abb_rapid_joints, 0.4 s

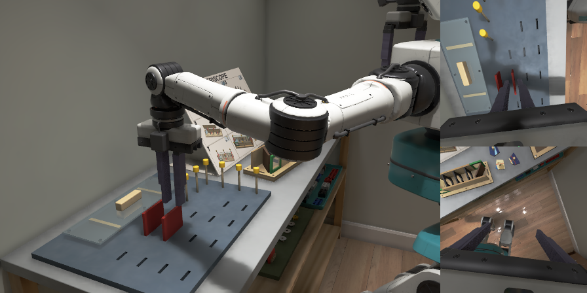R joints 112 40 -68 111 -59 115 -98, 336 -163 295, 0 0 -100, 0 -100 0, 128. L joints 95 108 -86 93 -91 99 -70, 255 638 97, 0 0 -100, -82 -57 0, 23. Torso joints 251. Base. Camera -465 907 483, 83 -45 -34, -48 -88 -2
T_ROB_R: MoveAbsJ [112.1,39.6,-68.2,110.5,-58.7,115.3,-98.5], vmax, fine, tool0;
T_ROB_R: g_MoveTo 128.0;
T_ROB_L: MoveAbsJ [94.5,108.0,-85.7,93.2,-91.0,98.7,-69.9], vmax, fine, tool0;
T_ROB_L: g_MoveTo 23.0;
Set_torso [250.5];
Set_base [0.0,0.0,0.0];

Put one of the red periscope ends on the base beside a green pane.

T_ROB_R: MoveAbsJ [112.1,39.5,-68.3,110.5,-58.7,115.3,-98.5], vmax, fine, tool0;
T_ROB_L: MoveAbsJ [94.1,108.0,-86.5,93.3,-90.8,97.4,-69.9], vmax, fine, tool0;
Set_base [0.1,0.1,0.0];
